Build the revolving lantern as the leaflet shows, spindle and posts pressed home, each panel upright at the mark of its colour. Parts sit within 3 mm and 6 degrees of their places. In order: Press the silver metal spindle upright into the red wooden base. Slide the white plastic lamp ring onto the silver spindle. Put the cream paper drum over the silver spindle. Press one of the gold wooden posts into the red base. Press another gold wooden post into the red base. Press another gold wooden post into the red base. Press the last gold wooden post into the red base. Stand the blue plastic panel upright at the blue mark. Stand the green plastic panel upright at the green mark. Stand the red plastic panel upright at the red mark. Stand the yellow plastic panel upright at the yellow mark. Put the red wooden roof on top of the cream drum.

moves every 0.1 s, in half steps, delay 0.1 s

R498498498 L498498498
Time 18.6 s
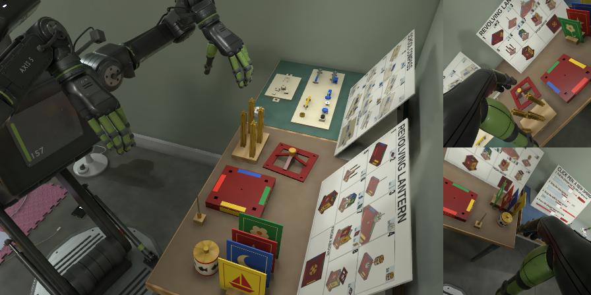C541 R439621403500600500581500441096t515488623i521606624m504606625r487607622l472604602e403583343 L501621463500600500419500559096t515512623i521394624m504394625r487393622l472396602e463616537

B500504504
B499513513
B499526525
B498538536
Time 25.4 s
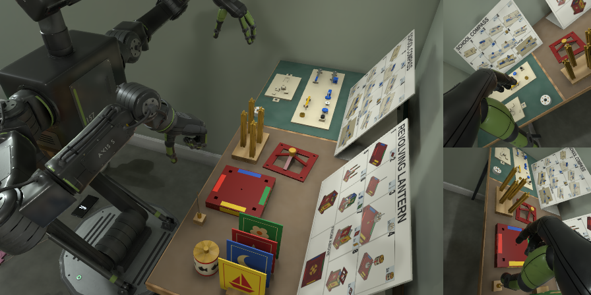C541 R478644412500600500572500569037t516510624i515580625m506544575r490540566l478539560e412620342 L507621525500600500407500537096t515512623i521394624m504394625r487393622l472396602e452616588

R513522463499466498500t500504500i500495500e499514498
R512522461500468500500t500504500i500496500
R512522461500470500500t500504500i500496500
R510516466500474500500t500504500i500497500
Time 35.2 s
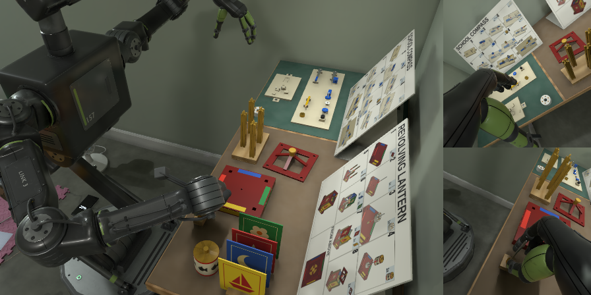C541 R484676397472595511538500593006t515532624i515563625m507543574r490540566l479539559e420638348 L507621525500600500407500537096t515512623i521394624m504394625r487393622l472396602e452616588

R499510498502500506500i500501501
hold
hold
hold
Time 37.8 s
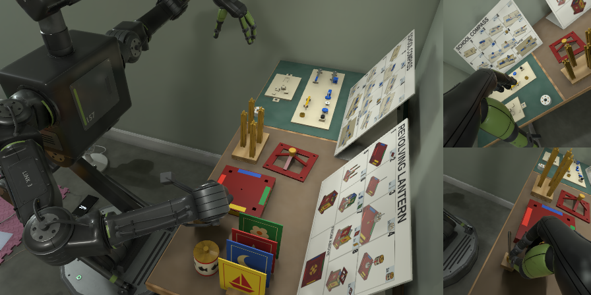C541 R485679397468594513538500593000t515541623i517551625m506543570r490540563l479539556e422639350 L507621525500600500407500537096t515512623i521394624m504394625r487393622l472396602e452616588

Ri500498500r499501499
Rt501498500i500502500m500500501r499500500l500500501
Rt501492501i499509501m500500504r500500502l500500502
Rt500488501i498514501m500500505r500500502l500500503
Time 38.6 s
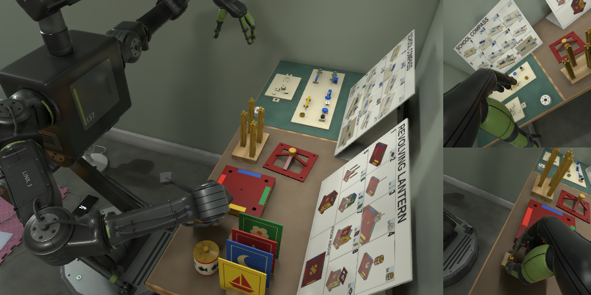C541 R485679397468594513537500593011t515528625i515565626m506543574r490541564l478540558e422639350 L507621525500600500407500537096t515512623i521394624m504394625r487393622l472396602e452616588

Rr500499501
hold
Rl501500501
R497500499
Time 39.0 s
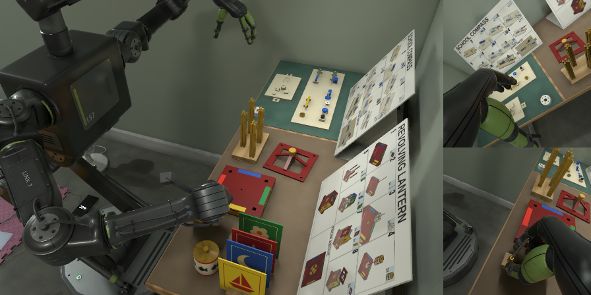C541 R485679397468594513538500593012t515528625i515565626m506543574r490540566l478539559e422639350 L507621525500600500407500537096t515512623i521394624m504394625r487393622l472396602e452616588

R497504499
R496506500
R496506500e497496497
R495506498
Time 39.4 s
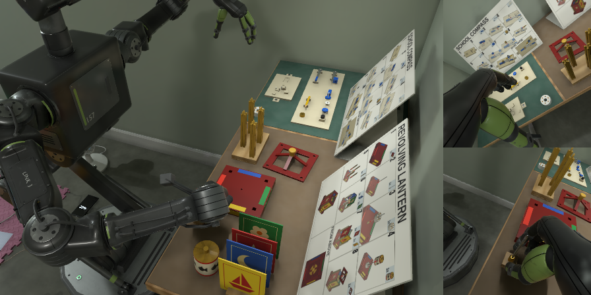C541 R484680397468594513538500593012t515528625i515565626m506543574r490540566l479539560e421640350 L507621525500600500407500537096t515512623i521394624m504394625r487393622l472396602e452616588

R496504500
hold
hold
hold
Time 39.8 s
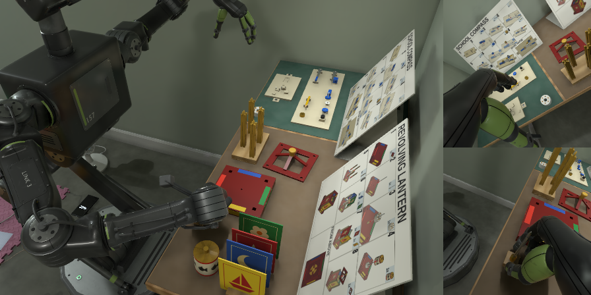C541 R484681397468594513538500593012t515528625i515565626m506543574r490540566l479539560e421640349 L507621525500600500407500537096t515512623i521394624m504394625r487393622l472396602e452616588

hold
hold
hold
hold
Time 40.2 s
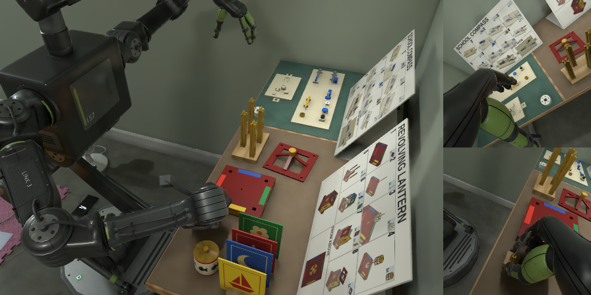C541 R484681397468594513538500593012t515528625i515565626m506543574r490540566l479539560e421640349 L507621525500600500407500537096t515512623i521394624m504394625r487393622l472396602e452616588

hold
hold
hold
hold
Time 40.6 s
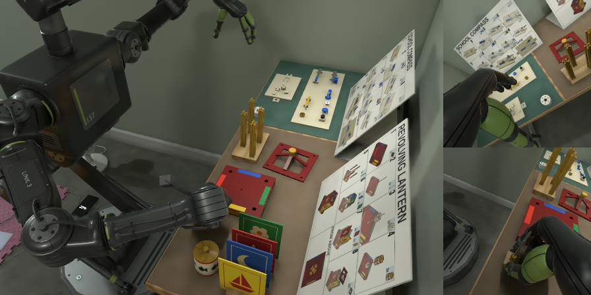C541 R484681397468594513538500593012t515528625i515565626m506543574r490540566l479539560e421640349 L507621525500600500407500537096t515512623i521394624m504394625r487393622l472396602e452616588

hold
hold
R499500498t500504500i500497500
R499502498t500505499i500496499m500500499l500500499
R499504498t500503500i500497500m500500501
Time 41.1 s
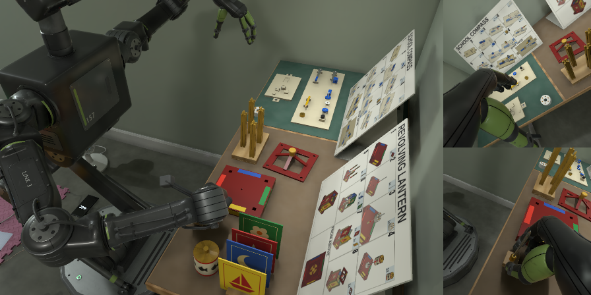C541 R484681397468594513538500593010t515529625i515564626m506543574r490540566l479539560e421640349 L507621525500600500407500537096t515512623i521394624m504394625r487393622l472396602e452616588

Rt500505499i500496499m500500499
Rt500499500i500501500m500500501
Rt500499500i500501500l500500501
Ri500501500
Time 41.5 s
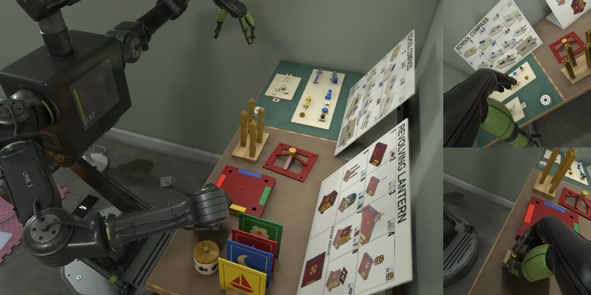C541 R484682397468594513538500593005t515533624i516561625m506543574r490540566l479539559e421640349 L507621525500600500407500537096t515512623i521394624m504394625r487393622l472396602e452616588

hold
Rt500505500i500496500
hold
Rt500505500
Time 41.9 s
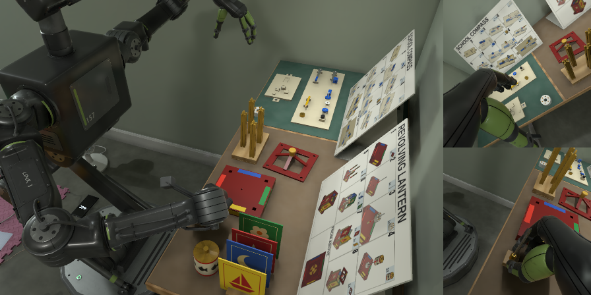C541 R484682397468594513538500593004t515533624i516561625m506543575r490540566l478539560e421640349 L507621525500600500407500537096t515512623i521394624m504394625r487393622l472396602e452616588

Rt500505500i501496500
Rt500501500i500499500
Rt500505498i501496499m500500499l500500499
Rt501508497i501494497m500500497r500500497l501500497
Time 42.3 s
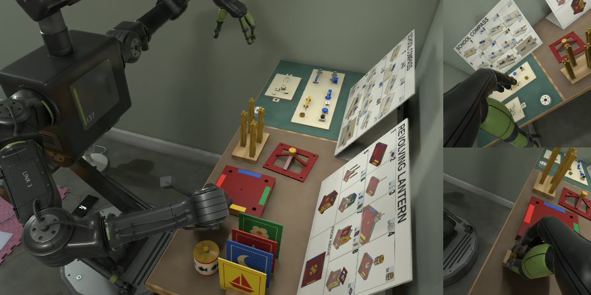C541 R484682397468594513538500593001t515535625i516559626m506543575r490540566l478539560e421640349 L507621525500600500407500537096t515512623i521394624m504394625r487393622l472396602e452616588

Rt501506498i501495498
Rt500506499m500500497r500500497
Rt500504499i500496499m500500497r500500497l500500498
Rm500500497r500501498l500500498
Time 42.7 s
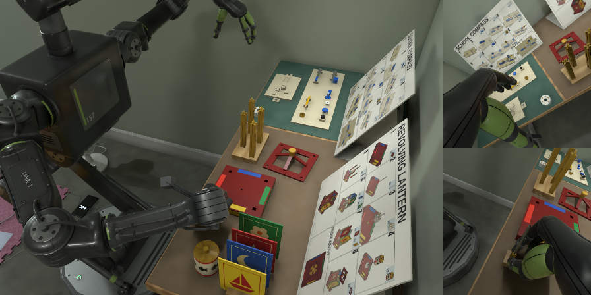C541 R484682397468594513538500593000t515536624i516558625m506544571r490540563l479539557e421640349 L507621525500600500407500537096t515512623i521394624m504394625r487393622l472396602e452616588

Rm500500497
R498496501l500501499
R498494501
R498492501
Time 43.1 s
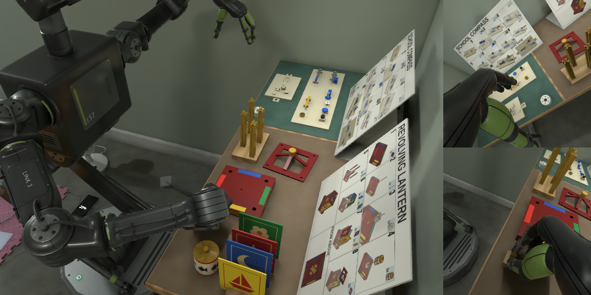C541 R484682397468594513538500593000t515536624i516558625m506544568r490540561l479540555e421640349 L507621525500600500407500537096t515512623i521394624m504394625r487393622l472396602e452616588

R497492499
R499490498
R499490498
hold
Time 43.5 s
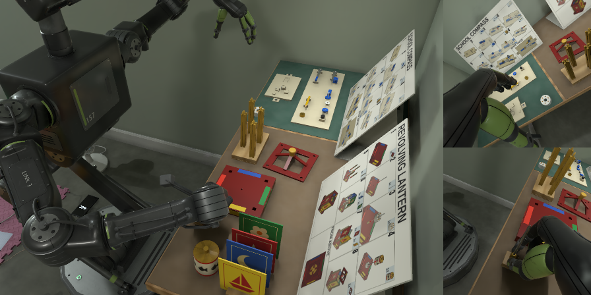C541 R484680397468594513538500593000t515536624i516558625m506544568r490541561l478541555e421639349 L507621525500600500407500537096t515512623i521394624m504394625r487393622l472396602e452616588

hold
hold
R497494499
R498490501
R497486499
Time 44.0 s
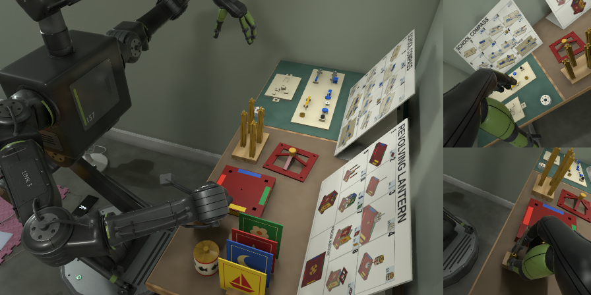C541 R484680397468594513538500593000t515536624i516558625m506544568r490541561l478541555e421639349 L507621525500600500407500537096t515512623i521394624m504394625r487393622l472396602e452616588

R497480499
R501476502
R505474507
R509478512
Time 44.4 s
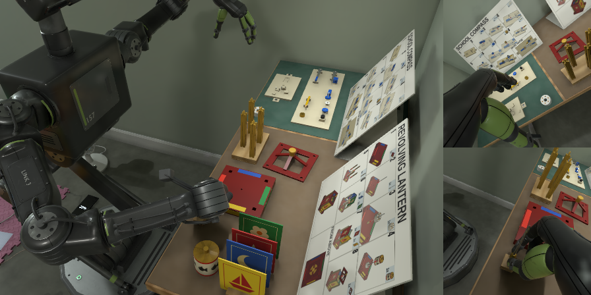C541 R484676397468594513538500593000t515536624i516558625m506544568r490541561l478541555e422638349 L507621525500600500407500537096t515512623i521394624m504394625r487393622l472396602e452616588

R512484515
R514492514
R513498512
R513500512502500499500
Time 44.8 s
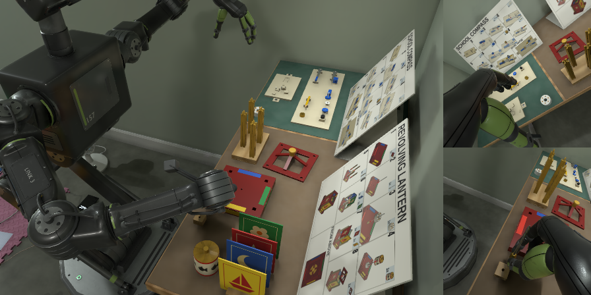C541 R487673400468594513537500593000t515536624i516558625m506544568r490541561l478541555e425636351 L507621525500600500407500537096t515512623i521394624m504394625r487393622l472396602e452616588

R515500516
R517500517
R519500516502500499500
R521500515
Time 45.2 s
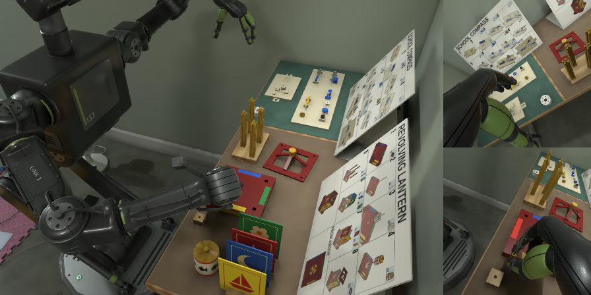C541 R491673403468594513537499593000t515536624i516558625m506544568r490541561l478541555e429637354 L507621525500600500407500537096t515512623i521394624m504394625r487393622l472396602e452616588

R521498515502500499500
R520498513502500499500
R519498514502500499500
R519498516502500499500
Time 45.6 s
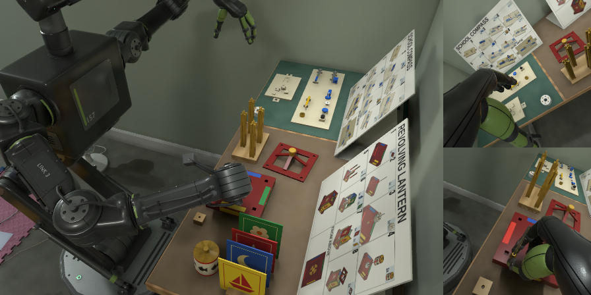C541 R496674407468594515537498593000t515536624i516558625m506544568r490541561l478541555e434637358 L507621525500600500407500537096t515512623i521394624m504394625r487393622l472396602e452616588

R520498518502500499500t501505498r500501500e521490520
R521498520502500499500
R521496520502500499500
R520496518502500499500
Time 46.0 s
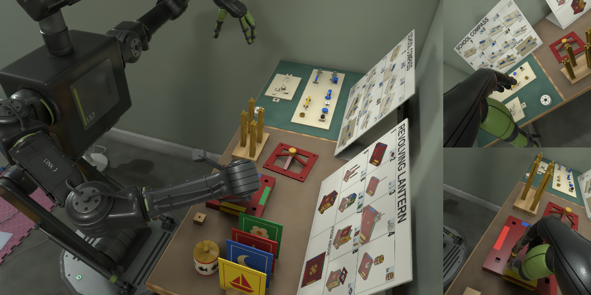C541 R501674411468593516537497593000t515536624i516558625m506544568r490541561l478541555e438636363 L507621525500600500407500537096t515512623i521394624m504394625r487393622l472396602e452616588

R519496516
R519496516
R517498517
R517500517
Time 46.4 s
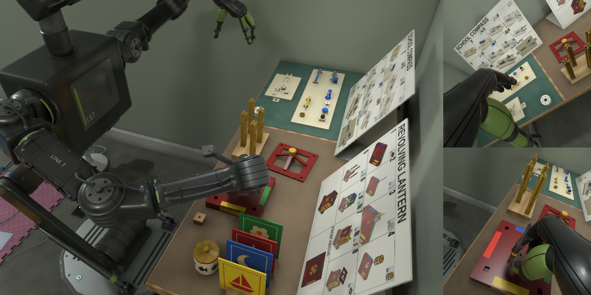C541 R506673415468593517537496593000t515536624i516558625m506544568r490541561l478541555e442635368 L507621525500600500407500537096t515512623i521394624m504394625r487393622l472396602e452616588

R517502515
R515504511
R512504508
R509504507
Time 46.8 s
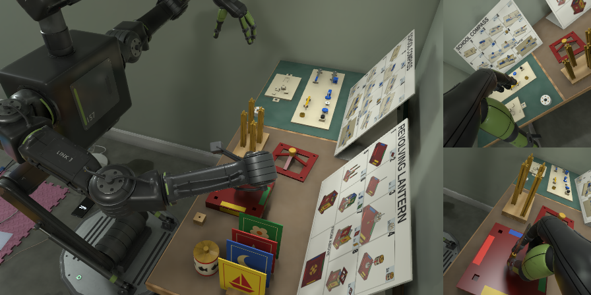C541 R510674418468593517537496593000t515536624i516558625m506544568r490541561l478541555e446635374 L507621525500600500407500537096t515512623i521394624m504394625r487393622l472396602e452616588

R506504504
R501502502
hold
hold
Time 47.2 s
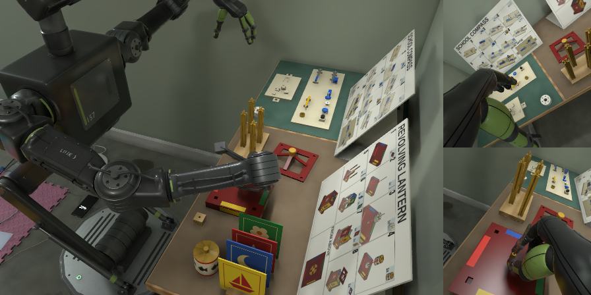C541 R512675419468593517537496593000t515536624i516558625m506544568r490541561l478541555e447635376 L507621525500600500407500537096t515512623i521394624m504394625r487393622l472396602e452616588

hold
R497498499502500499500
R499500498
hold
R497500499502500499500
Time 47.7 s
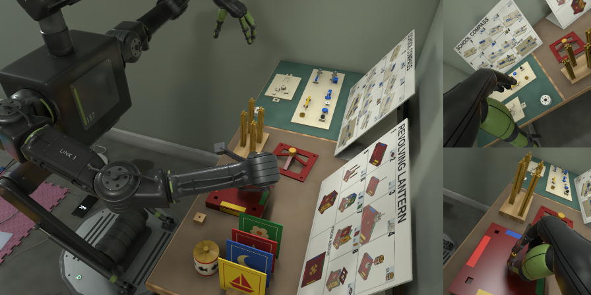C541 R512676419468593518537495593000t515536624i516558625m506544568r490541561l478541555e447635376 L507621525500600500407500537096t515512623i521394624m504394625r487393622l472396602e452616588

R497502499
R497504497504500500500
hold
R499500498502500499500
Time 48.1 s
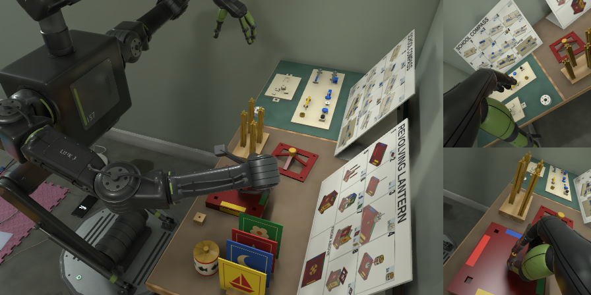C541 R512676419468593519537494593000t515536624i516558625m506544568r490541561l478541555e447636376 L507621525500600500407500537096t515512623i521394624m504394625r487393622l472396602e452616588

R499500498
R499500498502500499500
hold
R497498499
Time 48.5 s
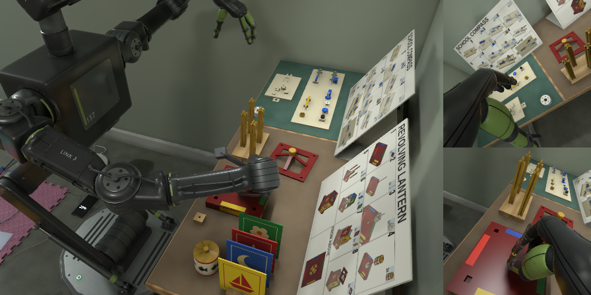C541 R512677419469593520537492593000t515536624i516558625m506544568r490541561l478541555e447636376 L507621525500600500407500537096t515512623i521394624m504394625r487393622l472396602e452616588

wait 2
R497500499
R497502499
R497504499
R497504499
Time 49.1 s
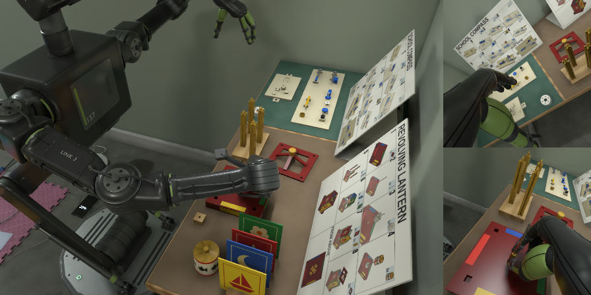C541 R512677419469593521537492592000t515536624i516558625m506544568r490541561l478541555e447637376 L507621525500600500407500537096t515512623i521394624m504394625r487393622l472396602e452616588

R497502499
R497502499
R497502499
R499504498
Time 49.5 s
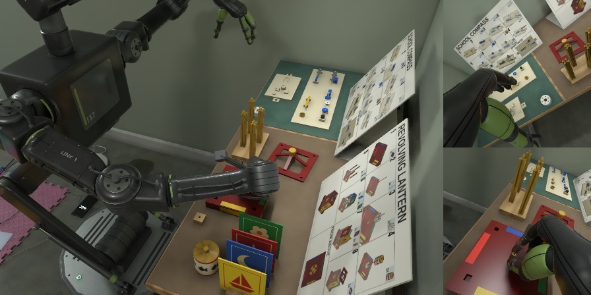C541 R512679419469593521537492592000t515536624i516558625m506544568r490541561l478541555e447637377 L507621525500600500407500537096t515512623i521394624m504394625r487393622l472396602e452616588

R499504498
R499504498
R499502498
R497502499
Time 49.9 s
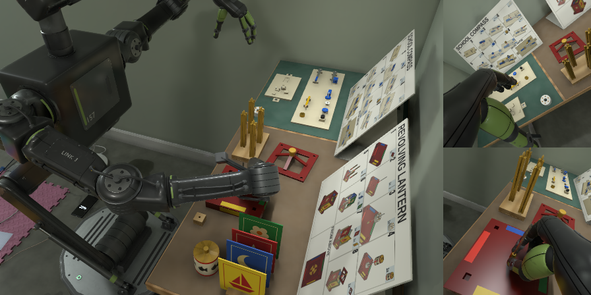C541 R512680419469593521537492593000t515536624i516558625m506544568r490541561l478541555e447638377 L507621525500600500407500537096t515512623i521394624m504394625r487393622l472396602e452616588

hold
hold
hold
R497500499t501505499i501494498r500500499
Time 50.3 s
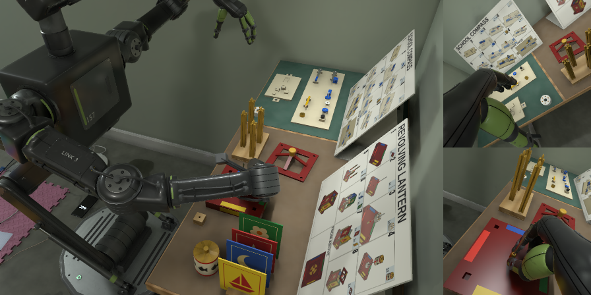C541 R512680419469593521537492592000t516536624i516558625m506544568r490541561l478541555e447638377 L507621525500600500407500537096t515512623i521394624m504394625r487393622l472396602e452616588

R497502499t501506499m500500499l500500499
R497504499i501493498m500500498r499500498
Rt501507498i501492498r499501498l500500498
R496506500t501509497i502490497m500500497r500501498l500501498
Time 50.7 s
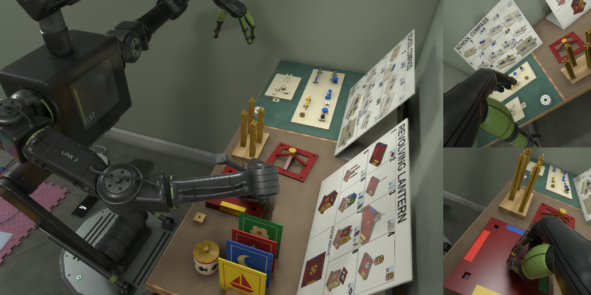C541 R512680419469593521537492592000t516537624i516558625m507544567r490541559l478541554e447638377 L507621525500600500407500537096t515512623i521394624m504394625r487393622l472396602e452616588

Rt501510497i502489496r500501498
Rt501511497i502488496m500501497r500501498l500501498
R496508501t501513496i502486495
hold
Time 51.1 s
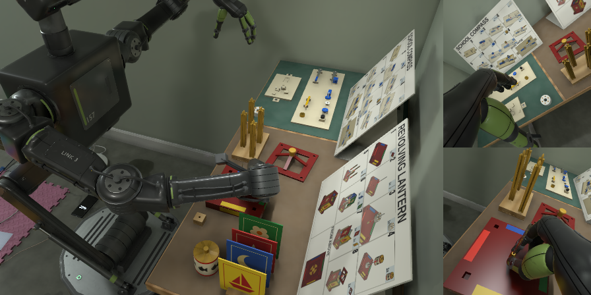C541 R512680419469593521537492592000t516537624i516558625m507545564r490543557l478542552e447638377 L507621525500600500407500537096t515512623i521394624m504394625r487393622l472396602e452616588

hold
R494510500r500500499
hold
R494514502
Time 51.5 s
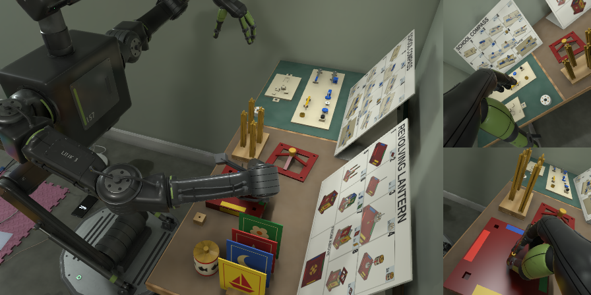C541 R512680419469593520537492592000t516537624i516558625m507545563r490543556l478542551e447638377 L507621525500600500407500537096t515512623i521394624m504394625r487393622l472396602e452616588

hold
R494516502
R494518502
R494520502
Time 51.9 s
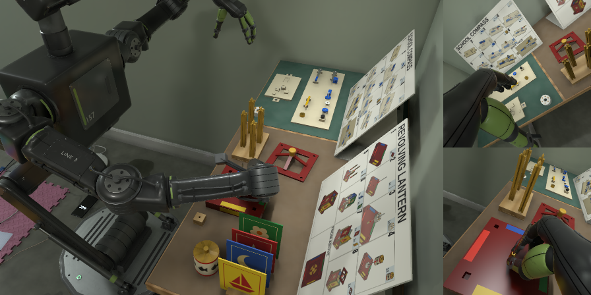C541 R512680419469593520537492592000t516537624i516558625m507545563r490543556l478542551e447638377 L507621525500600500407500537096t515512623i521394624m504394625r487393622l472396602e452616588

R493520503t500514495
hold
hold
R494520502
